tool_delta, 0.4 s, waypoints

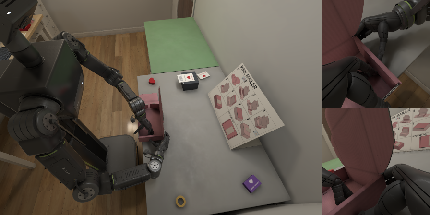R -39 828 349, -37 49 79, 86 -15 49, 81, tips 23 -8 103, 17 88 105, 4 89 105, -11 90 102, -23 87 86. L -133 829 366, -41 83 -38, -91 -37 17, 75, tips 15 5 105, 16 -79 107, 3 -84 105, -11 -81 102, -24 -81 89. Base. Camera 867, -2 83 56, 100 3 0

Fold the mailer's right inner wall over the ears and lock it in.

R500499499500500500500t493498501i500503498m500499500r501500500l500501500 L499500500500500501492t497496501i501499500m500503500r500502500l500501501 B500500500
